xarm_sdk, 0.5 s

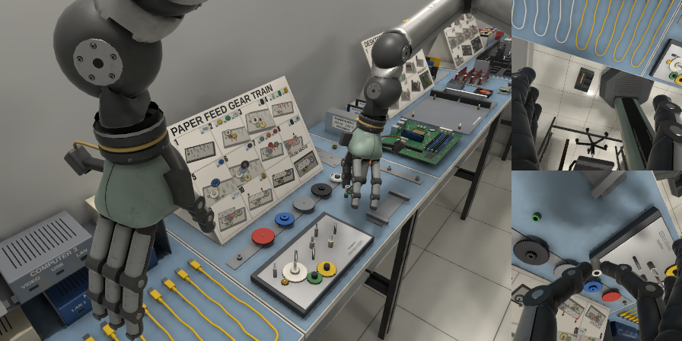R 419 -191 898, 15 23 -96, -64 76 8, 7, tips 0 -14 144, 23 86 141, 0 11 146, -23 86 141. L 474 340 1121, 0 0 -100, 0 -100 0, 126, tips 0 76 145, 23 -74 147, 0 -74 147, -23 -74 147. Base. Camera 233 533 1426, 44 -71 -55, -87 -49 -5
right.set_servo_cartesian([419.0, -191.2, 898.4, 175.1, 15.2, -141.3])
right.set_gripper_position(45)
right.move_thumb(0.0, -13.5, 144.5)
right.move_index(23.0, 86.0, 140.7)
right.move_middle(0.0, 10.9, 146.1)
right.move_ring(-23.0, 86.2, 141.1)
left.set_servo_cartesian([474.3, 340.2, 1120.8, -180.0, 0.1, 0.0])
left.set_gripper_position(850)
left.move_thumb(0.0, 75.7, 144.9)
left.move_index(23.0, -74.1, 146.5)
left.move_middle(0.0, -74.1, 146.5)
left.move_ring(-23.0, -74.1, 146.5)
base.move(0.0, 0.0, 0.0)

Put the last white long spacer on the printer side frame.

right.set_servo_cartesian([417.1, -113.2, 895.1, 175.0, 15.4, -141.4])
right.set_gripper_position(0)
right.move_thumb(0.0, -9.9, 143.1)
right.move_index(23.0, 86.1, 140.6)
right.move_middle(0.0, 5.0, 143.9)
right.move_ring(-23.0, 86.1, 141.2)
left.set_servo_cartesian([474.2, 340.6, 1120.7, -180.1, 0.1, 0.0])
base.move(0.0, -0.1, 0.0)
